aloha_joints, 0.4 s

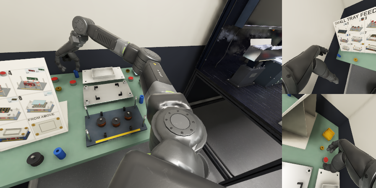R joints 91 62 -66 69 96 -73 -27, 589 -436 144, 0 0 -100, 86 51 0, 48, tips 14 16 124, 24 78 125, 6 78 125, -10 40 66, -21 39 59. L joints 119 36 -74 101 80 -99 63, 501 125 314, 0 0 -100, -100 0 0, 96, tips 15 12 123, 21 -106 124, 4 -106 125, -13 -107 122, -28 -104 102. Torso joints 215. Base. Head -67 40. Camera 86 -80 487, 22 -71 -67, -91 -39 11
[2.085, 0.623, -1.295, 1.761, 1.394, -1.732, 1.096, 1.00, 0.015, 0.012, 0.123, 0.021, -0.106, 0.124, 0.004, -0.106, 0.125, -0.013, -0.107, 0.122, -0.028, -0.104, 0.102, 1.583, 1.085, -1.149, 1.198, 1.684, -1.274, -0.463, 0.50, 0.014, 0.016, 0.124, 0.024, 0.078, 0.125, 0.006, 0.078, 0.125, -0.010, 0.040, 0.066, -0.021, 0.039, 0.059, 0.215, 0.000, 0.000, 0.000, -1.172, 0.694]

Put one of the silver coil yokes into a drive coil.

[2.086, 0.622, -1.294, 1.762, 1.395, -1.733, 1.098, 1.00, 0.015, 0.012, 0.123, 0.021, -0.106, 0.124, 0.004, -0.106, 0.125, -0.013, -0.107, 0.122, -0.028, -0.104, 0.102, 1.514, 0.948, -1.163, 0.950, 1.567, -1.116, -0.401, 0.50, 0.015, 0.015, 0.124, 0.024, 0.079, 0.125, 0.006, 0.079, 0.125, -0.010, 0.040, 0.066, -0.021, 0.039, 0.059, 0.215, 0.000, 0.000, 0.000, -1.171, 0.694]
